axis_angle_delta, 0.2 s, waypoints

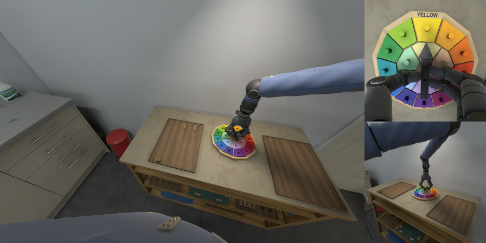R 752 -124 62, -1 0 -100, 32 -95 0, 14, tips 0 -19 158, 15 17 160, -15 18 160. Base. Camera 134 24 713, 66 25 -70, 35 -94 0

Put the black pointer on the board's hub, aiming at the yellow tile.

position: 0.0 0.0 -0.3; gripper: 0.0; thumb: 0.0 0.3 -0.1; index: 0.0 -0.2 -0.1; middle: 0.0 -0.3 -0.1
